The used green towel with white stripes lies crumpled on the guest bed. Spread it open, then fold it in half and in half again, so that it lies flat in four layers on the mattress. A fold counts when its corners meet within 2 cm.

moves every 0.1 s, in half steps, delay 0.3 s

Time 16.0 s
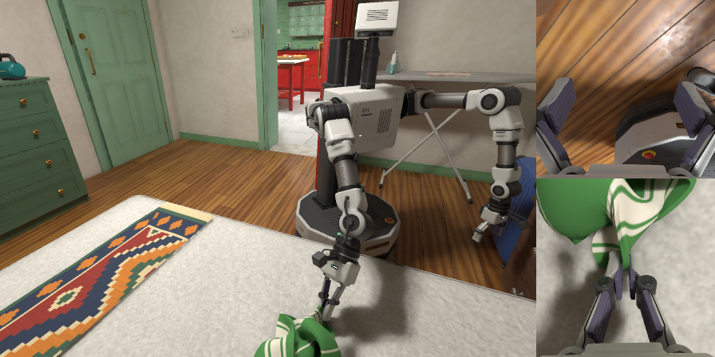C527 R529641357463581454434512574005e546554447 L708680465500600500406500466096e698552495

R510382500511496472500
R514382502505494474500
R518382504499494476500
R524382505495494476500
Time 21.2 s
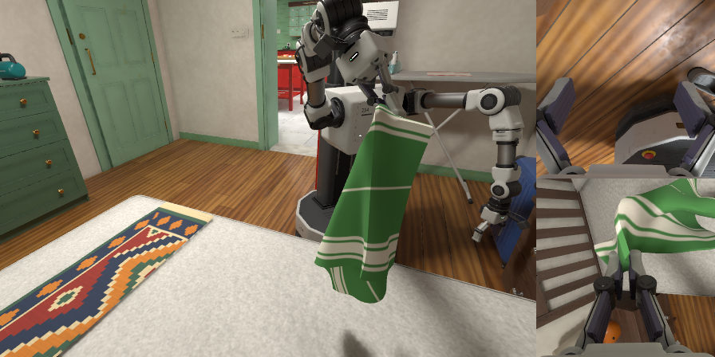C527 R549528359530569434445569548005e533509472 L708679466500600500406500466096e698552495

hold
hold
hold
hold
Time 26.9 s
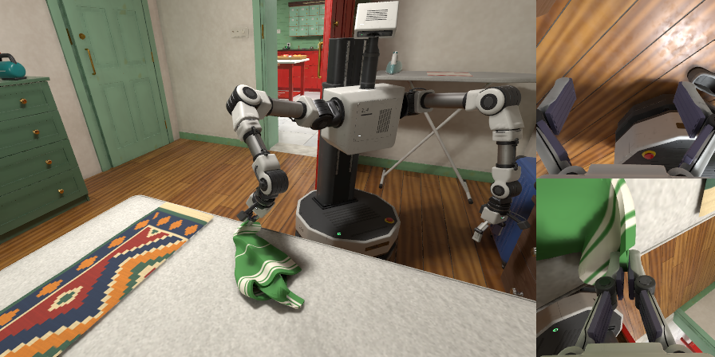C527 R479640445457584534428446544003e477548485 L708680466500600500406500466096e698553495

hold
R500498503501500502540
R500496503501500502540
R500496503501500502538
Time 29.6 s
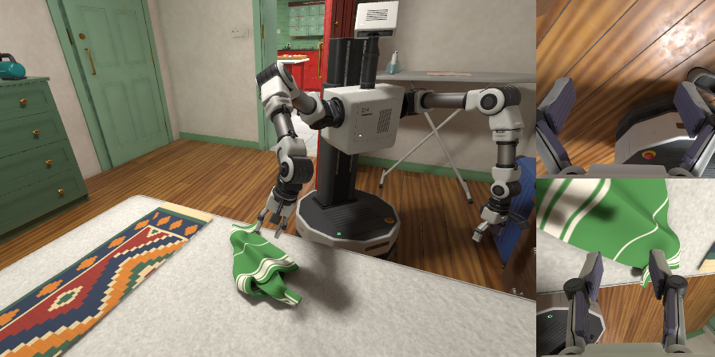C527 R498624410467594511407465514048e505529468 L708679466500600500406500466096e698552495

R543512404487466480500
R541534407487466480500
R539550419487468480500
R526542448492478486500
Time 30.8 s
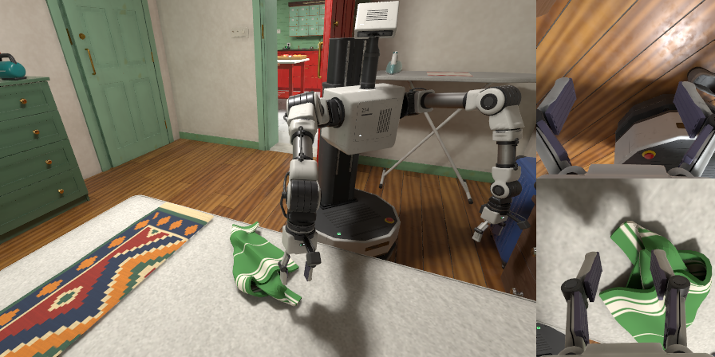C527 R514632374494599490404491475051e525547452 L708679466500600500406500466096e698552495

R497554500
R498542501
R502524503
hold
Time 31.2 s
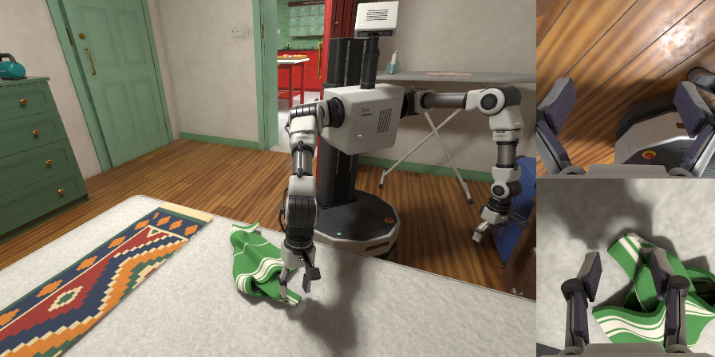C527 R513644373494599491405492470051e526556450 L708680466500600500406500466096e698552495

R501510504499500498500
R501510504 L500500500
hold
hold
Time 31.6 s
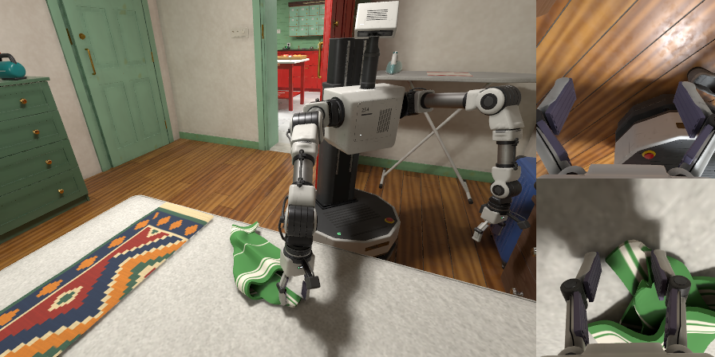C527 R513648373494599490405491469051e527560449 L708679466500600500406500466096e698552495

hold
R494506502502500499482
R487504500502500499465
R480504497
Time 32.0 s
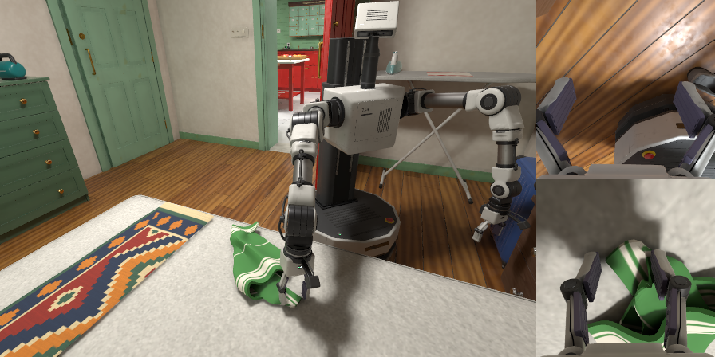C527 R513648373494599489406491469051e527559449 L708680466500600500406500466096e698553495

R479504498499500498490
R479508498499500498491
R479506498499500498491
R486504501500500500490
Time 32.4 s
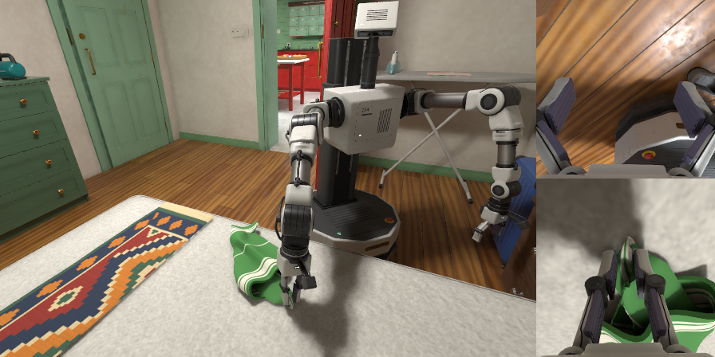C527 R510647372494599490406491468017e526561449 L708679466500600500406500466096e698553495

R494504502500500500492
R498504504500500500491
R498504504500502500491
R498504504500502500491
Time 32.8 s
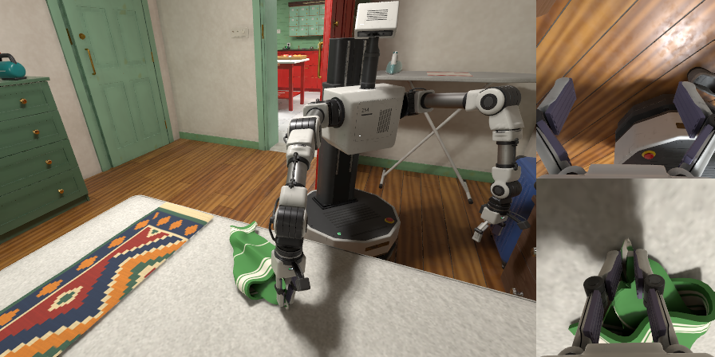C527 R507648371494599490406491468016e525564449 L708680466500600500406500466096e698553495

R498504504500500500500
R501504504500500500495
R498506504
hold
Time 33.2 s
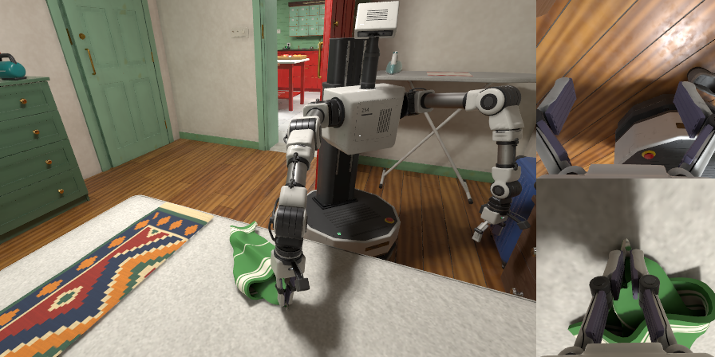C527 R507648371494599490405491469008e525564449 L708679465500600500406500466096e698553495

hold
R492462506499500506500
R486418508500502513490
R483382507497504517500
R483374507499504518500
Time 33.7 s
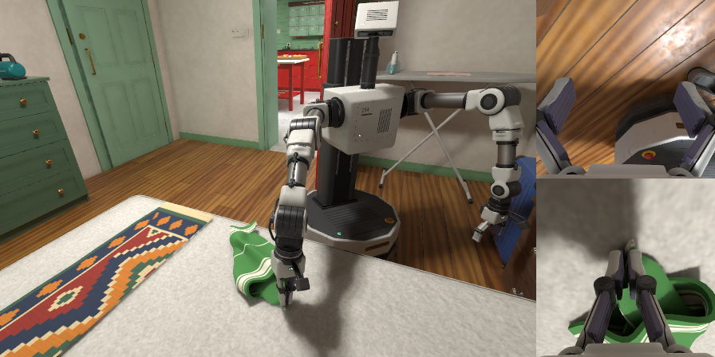C527 R507647371494599490405491469004e525564449 L708679466500600500406500466096e698553495

R480376507499504518500
R477380509499504518500
R470382513497504520500
R463382515494506519500
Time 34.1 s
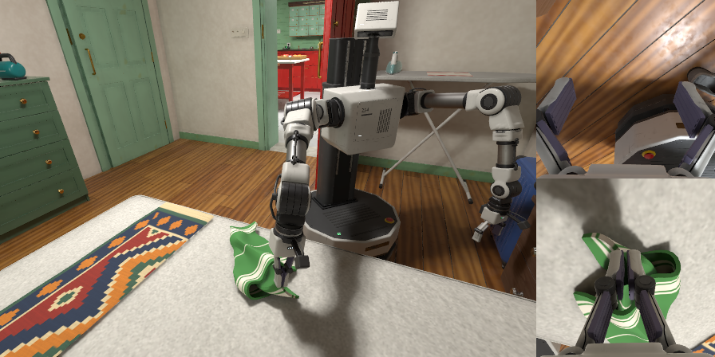C527 R504630372485598488406482470003e523549452 L708679466500600500406500466096e698552495

R456384515494506519500
R453384517494506519500
R450384517493506520500
R451386518493508520500
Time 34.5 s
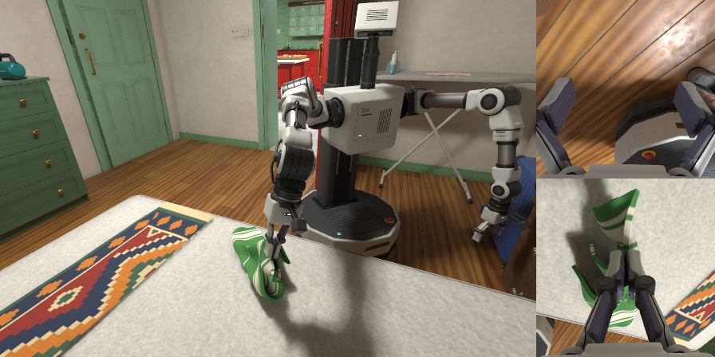C527 R498608373474595486408471473003e521536457 L708680465500600500406500466096e698552495

R451386518493508520500
R453388517493508520500
R453388517491506522500
R454388519491506522500
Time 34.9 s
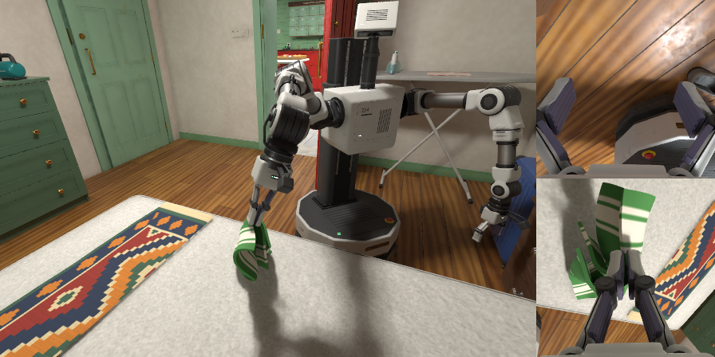C527 R489586376462591483412459478003e517526464 L708679465500600500406500466096e698552495

R454390519490508527500
R456390518488510531500
R459390518488510534500
R460390517488508534500
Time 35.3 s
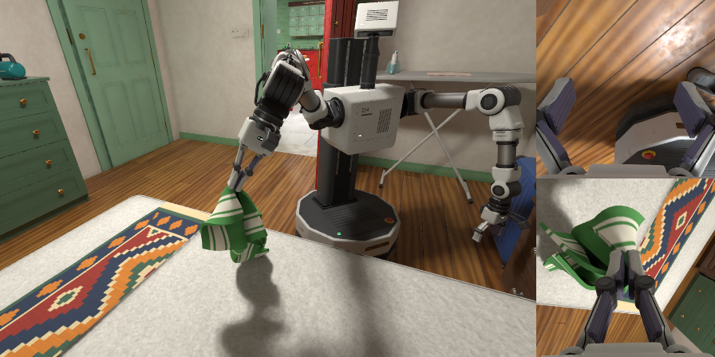C527 R480565378450584479417447484003e516520469 L708680465500600500406500466096e698553495

R460392517488508534500
R460394517485510533500
R460396517485510533500
R465400516487508532500
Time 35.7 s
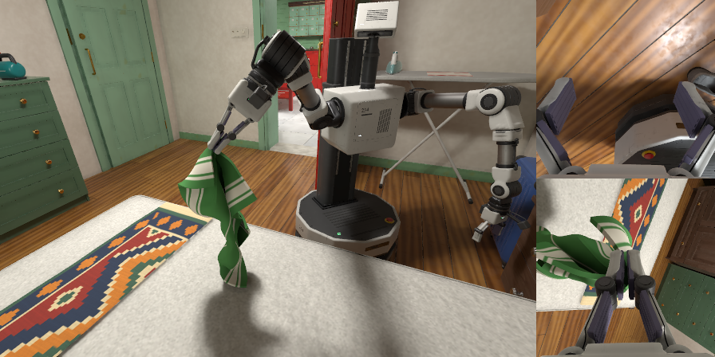C527 R472545381434571477428431493003e517515472 L708680465500600500406500466096e698553495

R478432511492504523500
R492468506
R500494503
hold
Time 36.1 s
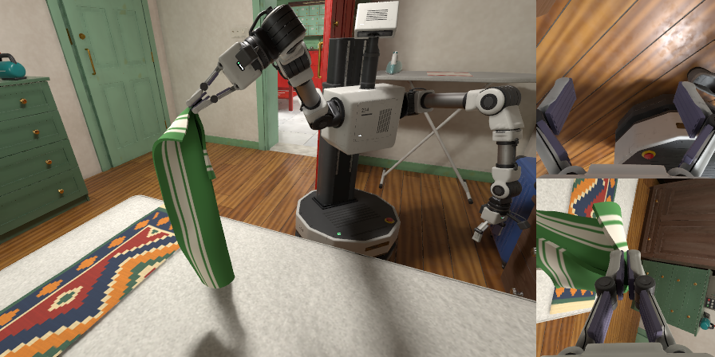C527 R464525384419554475444417503003e518512474 L708680465500600500406500466096e698553495

hold
hold
hold
hold
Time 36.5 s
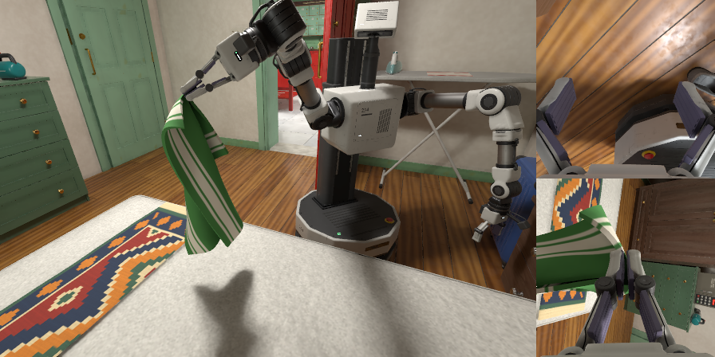C527 R462521384417549475448415505003e518512475 L708680465500600500406500466096e698553495

hold
hold
hold
hold
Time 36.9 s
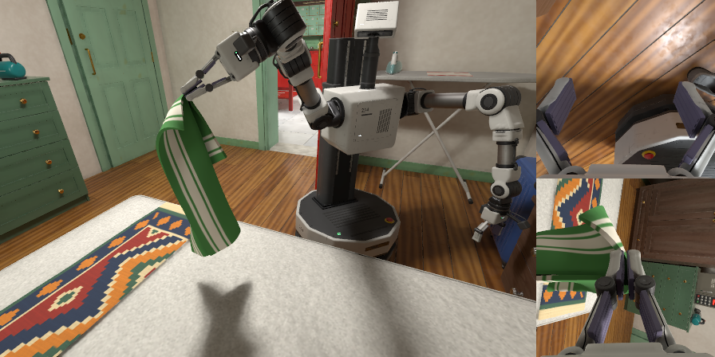C527 R462521384417549475448415505003e518512475 L708680465500600500406500466096e698553495

hold
hold
hold
hold
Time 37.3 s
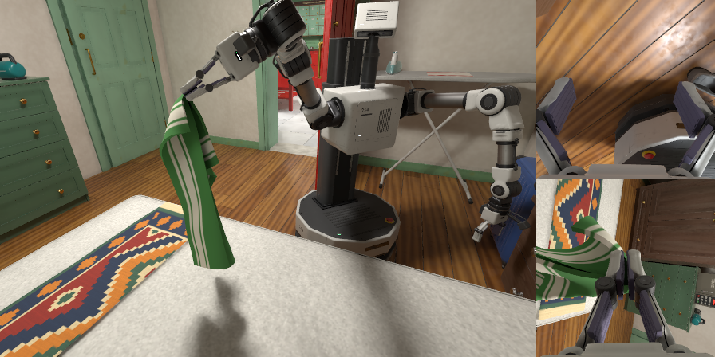C527 R462521384417550475448415505003e518512475 L708680465500600500406500466096e698553495

hold
hold
hold
hold
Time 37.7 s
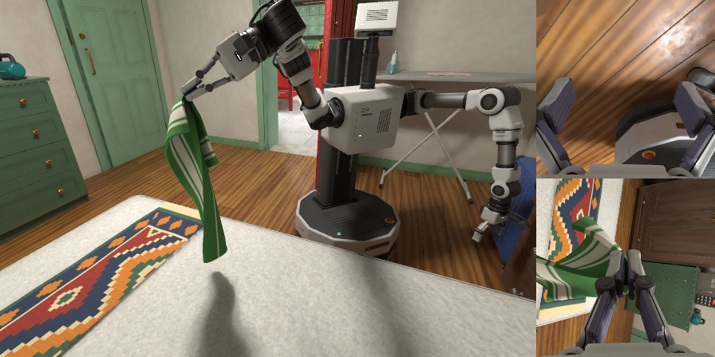C527 R462521384417550475448415505003e518512475 L708680465500600500406500466096e698553495

hold
hold
hold
hold
